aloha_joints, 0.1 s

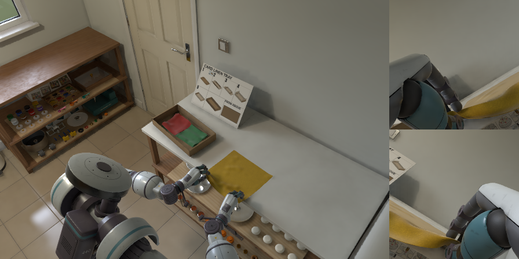R joints 64 67 -60 131 -38 -54 98, 706 -230 820, 79 9 -61, 60 7 79, 6, tips 22 45 153, 30 72 154, 6 71 154. L joints 71 34 -69 127 -40 -78 77, 701 3 820, 80 -2 -60, -60 2 -80, 7, tips 22 -43 153, 30 -71 155, 6 -71 155. Torso joints 308. Base. Camera -57 -802 2293, 47 53 -71, 71 -70 -6
[1.237, 0.600, -1.211, 2.215, -0.699, -1.358, 1.340, 0.06, 0.022, -0.043, 0.153, 0.030, -0.071, 0.155, 0.006, -0.071, 0.155, 1.125, 1.166, -1.048, 2.278, -0.664, -0.935, 1.709, 0.05, 0.022, 0.045, 0.153, 0.030, 0.072, 0.154, 0.006, 0.071, 0.154, 0.308, 0.000, 0.000, 0.000]

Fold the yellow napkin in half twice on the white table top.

[1.236, 0.598, -1.207, 2.221, -0.683, -1.365, 1.333, 0.00, 0.021, -0.048, 0.153, 0.030, -0.065, 0.155, 0.006, -0.066, 0.155, 1.128, 1.167, -1.048, 2.280, -0.648, -0.935, 1.704, 0.00, 0.021, 0.048, 0.153, 0.030, 0.068, 0.154, 0.006, 0.066, 0.154, 0.308, 0.000, 0.000, 0.000]
